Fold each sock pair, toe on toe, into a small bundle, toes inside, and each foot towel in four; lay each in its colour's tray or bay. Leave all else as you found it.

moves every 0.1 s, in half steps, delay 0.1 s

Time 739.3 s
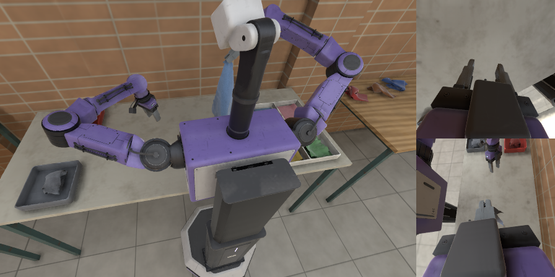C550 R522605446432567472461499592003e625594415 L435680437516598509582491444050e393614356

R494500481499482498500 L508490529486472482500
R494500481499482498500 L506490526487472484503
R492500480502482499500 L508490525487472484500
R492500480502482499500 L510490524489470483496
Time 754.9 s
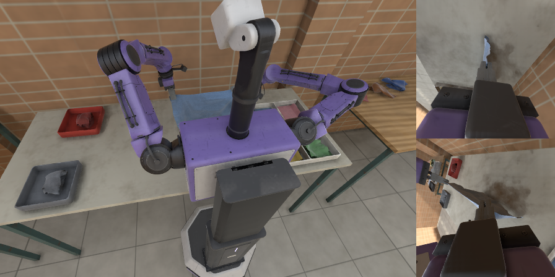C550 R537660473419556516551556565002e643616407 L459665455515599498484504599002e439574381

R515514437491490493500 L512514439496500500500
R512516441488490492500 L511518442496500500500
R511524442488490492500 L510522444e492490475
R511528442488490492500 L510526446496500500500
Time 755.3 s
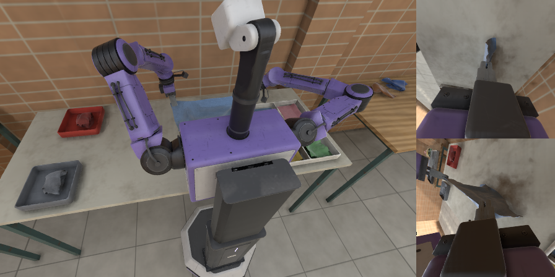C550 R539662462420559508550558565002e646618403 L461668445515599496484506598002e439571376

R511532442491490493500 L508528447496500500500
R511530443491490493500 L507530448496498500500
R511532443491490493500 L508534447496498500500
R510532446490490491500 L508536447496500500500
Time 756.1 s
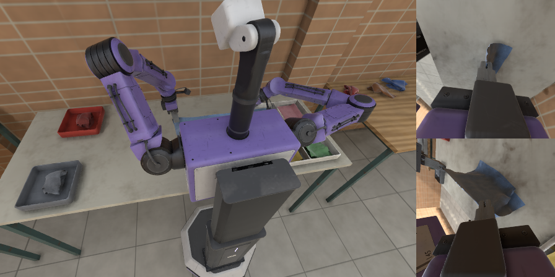C550 R542674443425566492547561563002e650626397 L465679427516598492483511598002e438569371

R513540453490490491500 L508540451496500500500
R513538452490490491500 L508540451
R511534452490488491500 L507536454496500500500
R511530459491490493500 L505530459
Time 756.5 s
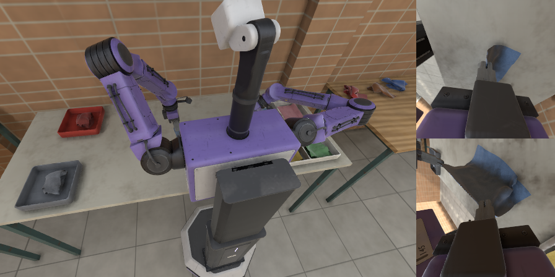C550 R544681435429568484546563562002e651629395 L467686418516598490483513598002e438569371

R508520471493492494500 L502520473
hold
L498504496498500501500
hold
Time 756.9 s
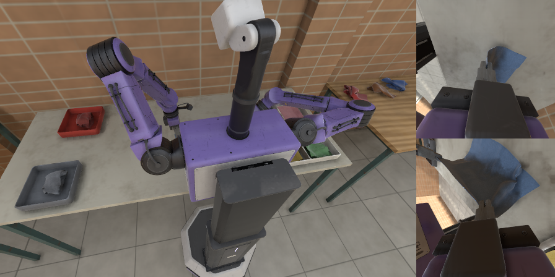C550 R545684429432569478545565561002e651630394 L468690413517598489484514598002e438569372

hold
hold
hold
R499482518511492506500 L495480513503500501500
R496462532522484512500 L492462529507500501500
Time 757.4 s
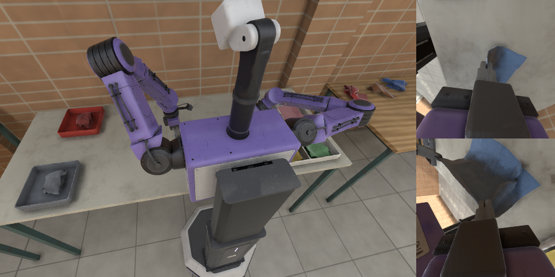C550 R545684429432569477545564562002e651629394 L468690413517598488484515598002e438569372

R494444548531478518500 L490442543510500503500
R494436554534476519500 L489434552512500504500e497486467
R492428559534476519500 L487426557512500504500
R489426563534476519500 L486424560510500504500
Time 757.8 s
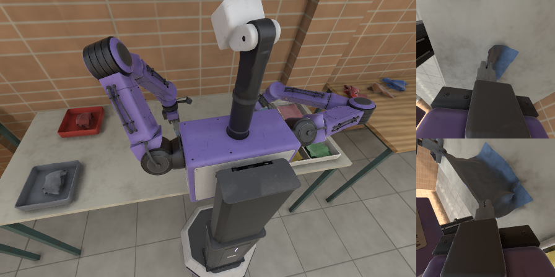C550 R544675437427566480530556577002e650626397 L467681420516599494483508598002e438567366

R488428565534476519500 L485426563510500503500
R487432568534478519500 L483434563510500503500
R489440574534478520500 L481442569512500504500
R488446581534478520500e474474541 L479448576512500504500e500504511
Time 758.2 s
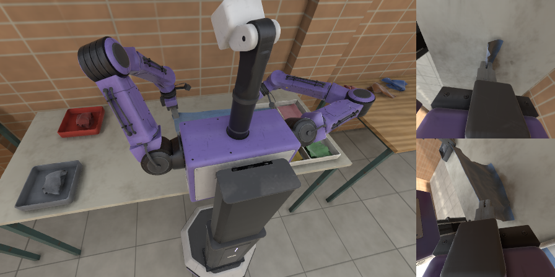C550 R541663448423561482513543590002e646619402 L464669430515599500484502599002e439566364

R486452586534476520500 L478452583512500504500e500508522
R483456589534476519500 L476454588512500504500e499512529
R482460592534478519500 L473456591512500504500
R482462592535478518500 L473460593512498504500
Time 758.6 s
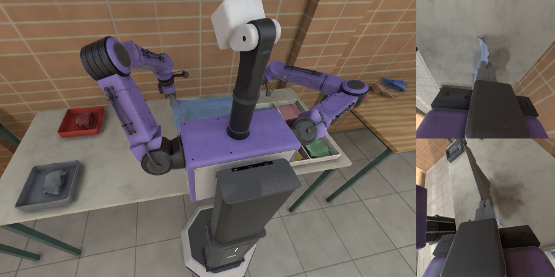C550 R539656460419555482497527596002e642616409 L461661443513599506484496599002e438567367

R486470592536478520500 L479468591512498504500
R488480591534480519500 L482476587512500504500
R491492588523486514500 L482488587510500503500
R492502585 L481500586510500503500
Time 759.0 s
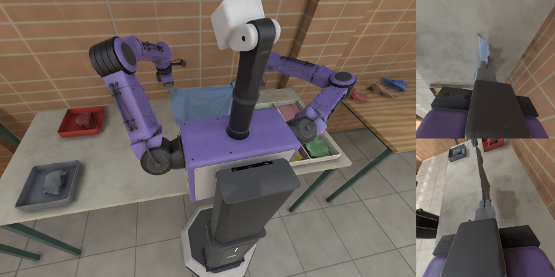C550 R536650475415549481482506598002e633614418 L458656458512598513483489598002e440570374

R490508582 L480512584510500503500e501538556
R491512577 L483518579510500503500
R492516564 L485518564510500503500
R494520548 L489518546510500503500
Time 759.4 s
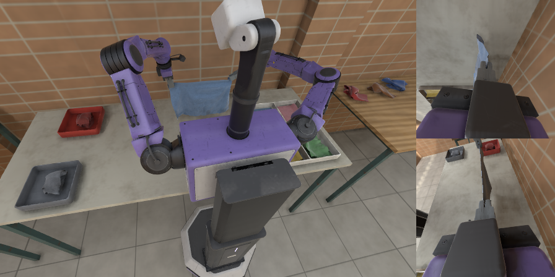C550 R534651489414547480478501598002e623615427 L456657473511598518484484597002e441576384

R498522522 L494522518
R504526498 L501526493
R508528477 L506528472
R510530461 L507528458
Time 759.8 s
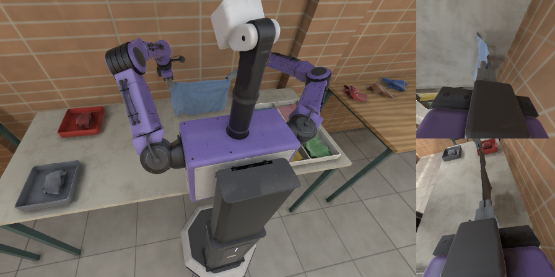C550 R532655494414547481479501598002e619617430 L455661478510597521484480597002e441578387

R512528450 L507526449498500501500
R514524440 L508524445496500500500
R516522435 L507520439494500500500
R519520430 L508520434494500500500e492482471
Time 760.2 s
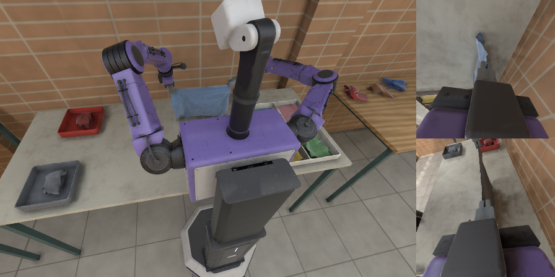C550 R534661485414547481479501598002e628618424 L457666469510597521484481597002e441574382

R519524430 L509524432491500499500
R518528432 L510528431490498497500
R517534437 L510534431488498498500
R518538439 L510538431488500498500
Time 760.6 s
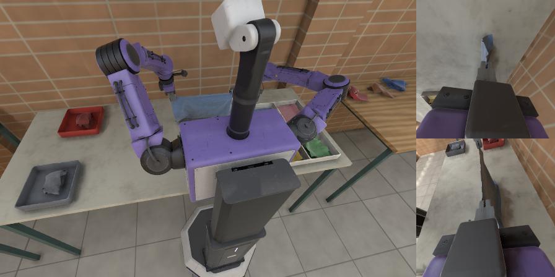C550 R537664474414547481479500598002e634619419 L459670458511598517484485598002e440572378

R516540439 L509540433487500499500
R516542439 L508540434487500499500
R514542440 L508542436487500499500
R514542440 L507542439487500499500e491502499
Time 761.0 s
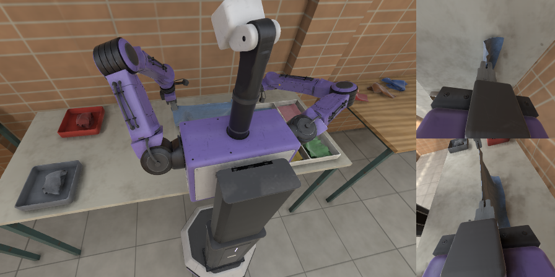C550 R539672462414547481479500598002e641623411 L461678445513599509483493598002e440571376

R514542440 L508542441487500499500e491506504
R514540440 L508542445486500497500e492506506
R513538443 L508540447486500497500e497506508
R512536445 L508536447486500497500
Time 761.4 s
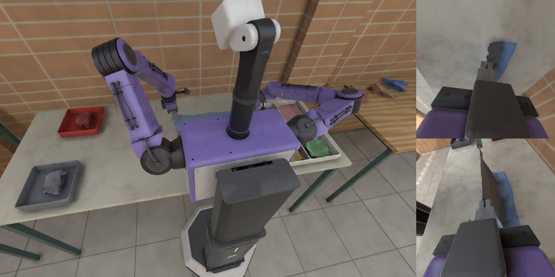C550 R541678452414547481479501598002e645626406 L463684436514599503483500599002e439571376

R511532448 L508530447487500499500
R514528449 L508526445488500498500
R514526449 L508524445488500498500
R514522449 L508522445490500497500
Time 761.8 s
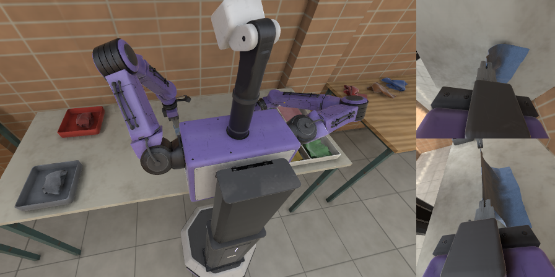C550 R543684443414547481479501598002e649629400 L465690427515599495483507598002e439572377

R514520455 L506518452491500499500
R512514465 L506512461491500499500
R509510479 L503508475
hold
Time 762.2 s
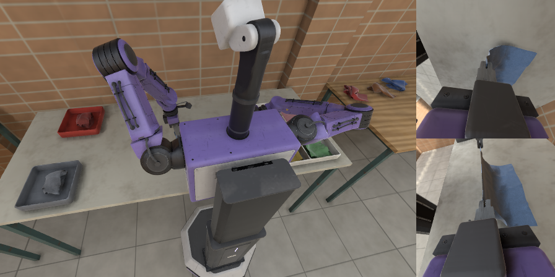C550 R544688434414547481479500598002e651633393 L466693419517598490483513598002e439572377

hold
hold
hold
hold
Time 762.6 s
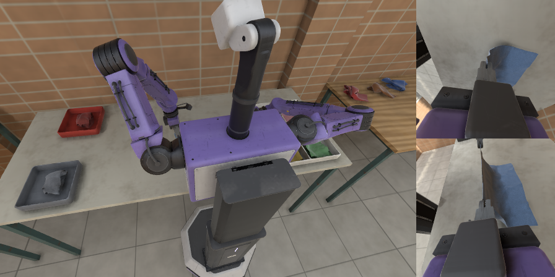C550 R545688433414547481479501598002e652634391 L467694417517598489483514598002e439572377

hold
R501502508492510492500 L496502506496500502500
R499506513486518486500 L494504511495502504500
R496508521480526482500 L492508518493502505500
R495510526479526481500 L489510522494502507500e505514524
R494510528479528481500 L490510523
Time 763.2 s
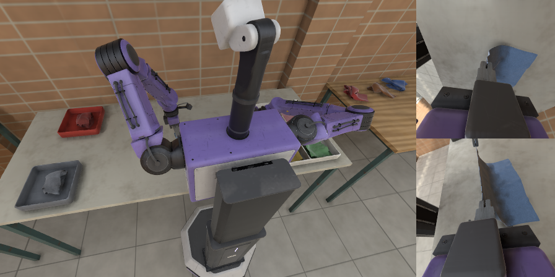C550 R544689435415550484487509599002e652633392 L466694419516598487484516597002e440573379

R492510529479528481500 L491510525496500506500
R493510531477530481500 L492510527493500503500
R494510533475530480500 L492510529490500502500
R496510538475532480500 L492510533489500500500
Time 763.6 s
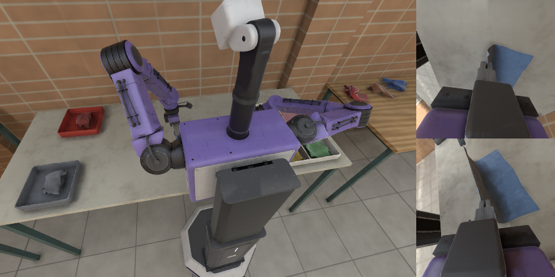C550 R543691439419558491505522597002e650631396 L465696423513598483484519597002e441576383

R495512541475532480500 L493512535488500498500
R495512541474532478500e482478540 L493512535488500498500
R495514541474532478500 L493512535488500498500
R495516541476530479500 L491514536488500498500
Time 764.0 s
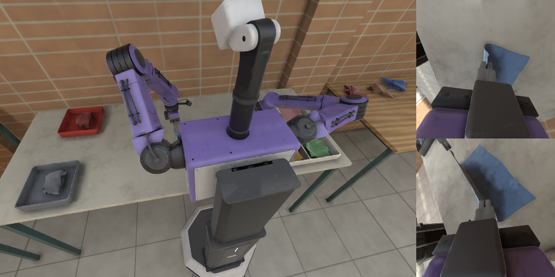C550 R542693446425566495526535590002e647628402 L464698429514596477484525595002e440581389

R494520544477530481500 L491516536486500497500
R494524544477530481500 L491520536486500497500
R495526545476530479500 L490524534484500498500
R495528545476530479500 L491526532484500498500
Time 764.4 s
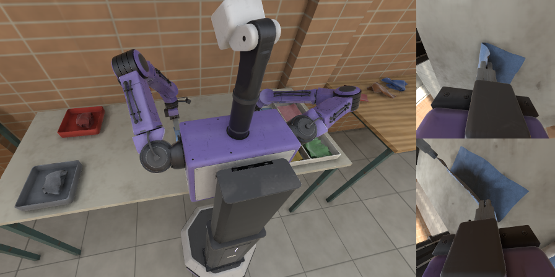C550 R540696452432574498545544578002e642623410 L463701435515594469484533593002e440588395

R496528543477528481500 L491526532486502497500
R494530539477528481500 L491526532486502497500
R494532537480526482500 L491528532488500498500
R492534538480526482500 L491530530488500498500
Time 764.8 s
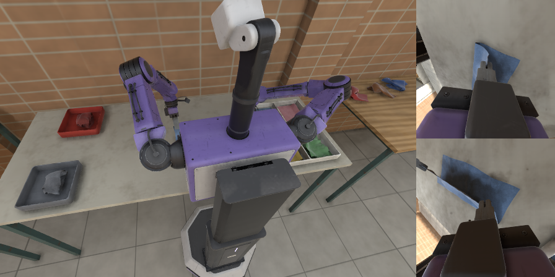C550 R539701460441580497562548562002e633618419 L462705440517590461485542590002e441597402

R492534538481526484500 L492532529488500498500
R492534533480526482500 L492532529488500498500
R494534528481524484500 L494530526488500498500
R497534523483520485500 L496528521
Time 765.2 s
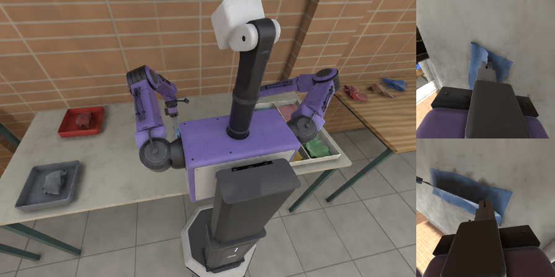C550 R538707466448585495575548545002e624615427 L460711445518587455486548586002e442608407

R499534520487516488500 L498526516495500498500
R499532518490514491500 L499522513496500500500
R498530516491514493500 L498520512
R499526513491514493500 L497518510496500500500
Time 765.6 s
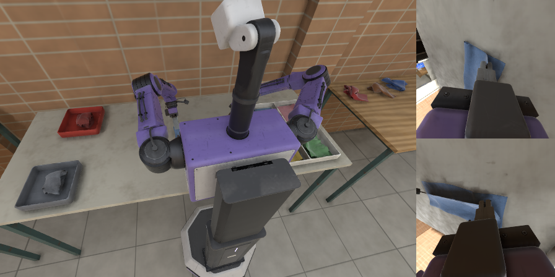C550 R537714470454589492583546531002e615616432 L460716449519585450486552584002e444618410

R498520512491512493500 L497518508
R499512507493508494500 L498512505
hold
hold
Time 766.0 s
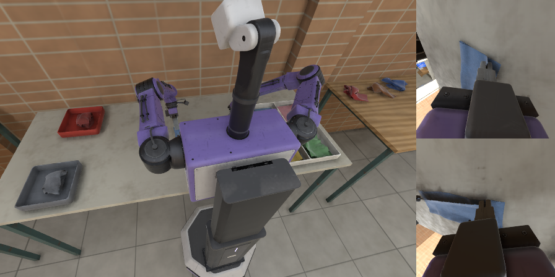C550 R537717472457590491587544524002e612617434 L459718450519584449486554583002e445622411

R502500499
hold
hold
hold
R501504502503500490500e485496506 L499502503
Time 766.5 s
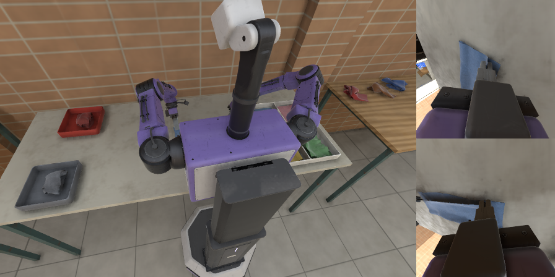C550 R537718472457590490587544523002e611617434 L459718450519584449486554583002e445622411

R499508503503500481500 L498506505
R500510504506500474500 L499508507
R500510506506500472514 L497510508500500500514
R504506505506500478507 L498506505500500500507
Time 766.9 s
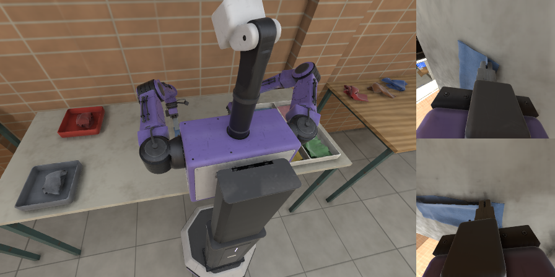C550 R537719472467594493591534524005e607615436 L459719451519584449486554583002e445624411

R508504503503500486500 L499502503500500500504
R512500502501500491510
R513500501501500493519
R510500503501500493500 L500498504
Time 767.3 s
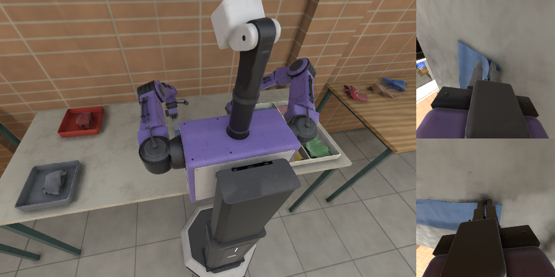C550 R539720473476597494594525525028e600611437 L459720452519584449486554583017e446625411

R508498503502500495504 L496490512
R507490501500500494500 L495478519
R506480500501502493504 L495466524
R504466498501502493500 L494458522
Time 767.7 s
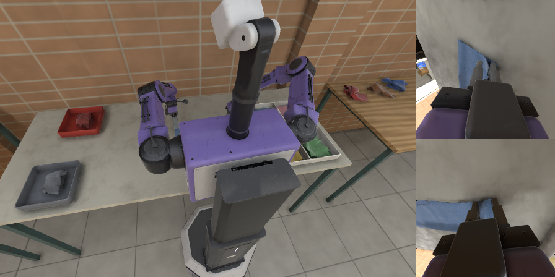C550 R540719473479598495595521525036e600609436 L458717454519584449486554583018e446626411

R502456499501502493504 L490456517500502500503
R501454497501502493500 L488456507506504500500
R500458496501502491504 L486458497513508501506e477436486
R494466490501502491500 L479456485518512501500
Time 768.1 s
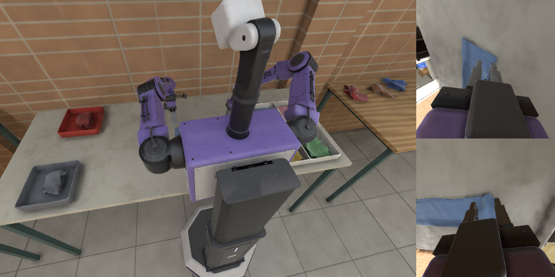C550 R540712473483599496596517523044e598604435 L457710457519585450487552584025e446623411

R482474483501502491504 L470456474520512501504
R463480474 L460452465520512501500
R444486464501500493503e450478499 L455450460519512499504
R424484458501502493500e435480499 L453450454517512499500
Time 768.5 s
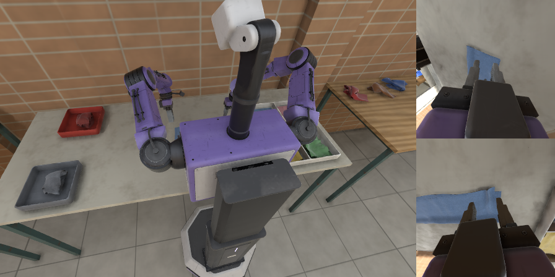C550 R536707470488599497597512523051e594599433 L451702452515590460493541591033e440608406

R411484452501502493504 L452452453518512501503
R403482447501502493500 L452454451518512501500
R399482444501502493504 L452454453520514501504
R404484446501502493500 L457454457520514501500
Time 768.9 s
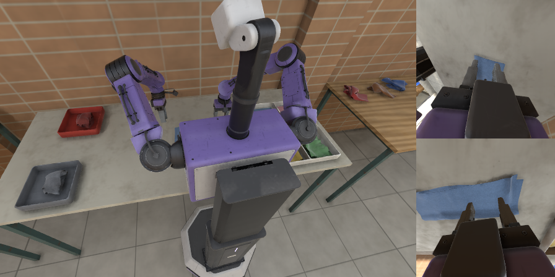C550 R519704460493600498597507521059e577594431 L442693443512595471501529596040e431590392

R413488451501502493503e421494483 L461456462518512501504e464452428
R427490459501502493500e436500485 L468460470518512501500
R442494470501502493500e447504487 L473468476517512499500
R465496482e466502490 L483480485511508500500
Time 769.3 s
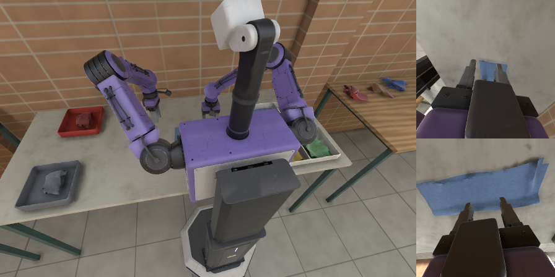C550 R506702453498600499598503520062e567593429 L436687438509598480508519598044e426583383

Re485500495 L492490492
hold
hold
hold
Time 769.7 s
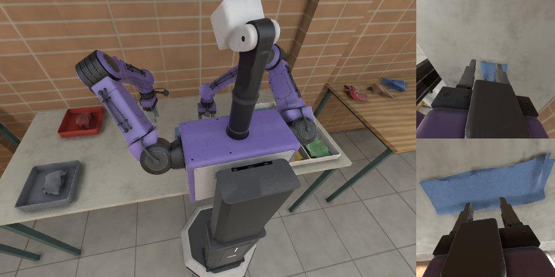C550 R503702452499600499598501520062e562593428 L434685436509598484510515598044e424581377

hold
hold
hold
L498498501
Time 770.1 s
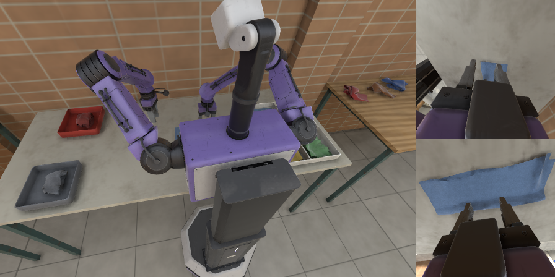C550 R503702452499600499598501520062e562593428 L434685436509598484510516598044e424581378

hold
hold
hold
R499516498
R500536496
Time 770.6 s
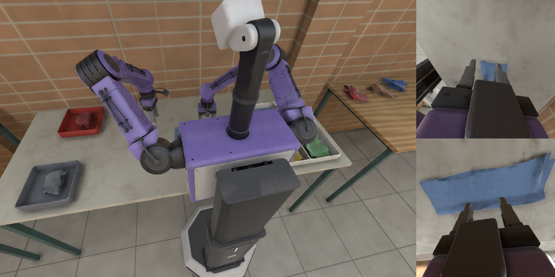C550 R503702452499600499598501520062e562593428 L434684436509598484510516598044e424581378

R501556497
R500564500500502500500
R499560503
R499552498500502500500
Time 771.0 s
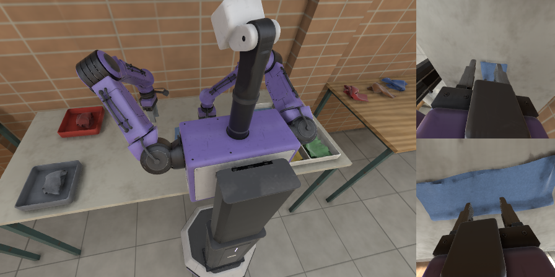C550 R503713452499600499598501519062e558599430 L434685436509598484510516598044e424581378

R499542498
R499534498
R499528498
R500522500
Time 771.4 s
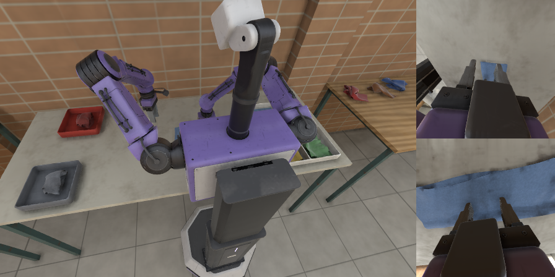C550 R503719451499600499598501519062e556602430 L434684436509598484510516598044e424581378

R500518500
R500512500
hold
R502506499
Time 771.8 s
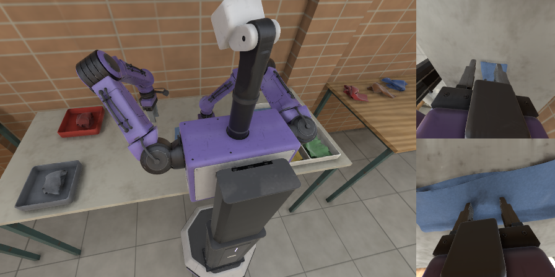C550 R503721451499600499598501519062e555604431 L434684436509598484510516598044e424581378

L500502500
hold
hold
hold
R502506499500500500494
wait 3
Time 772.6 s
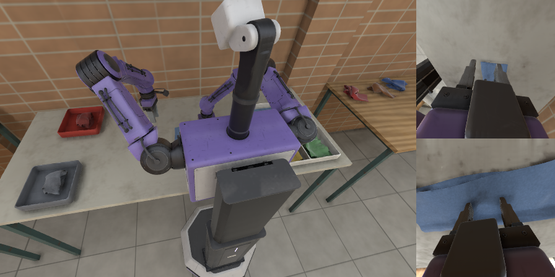C550 R503721451499600499598502519062e555604431 L434685436509598484510516598044e424581378

hold
hold
R500506500500500500495
hold
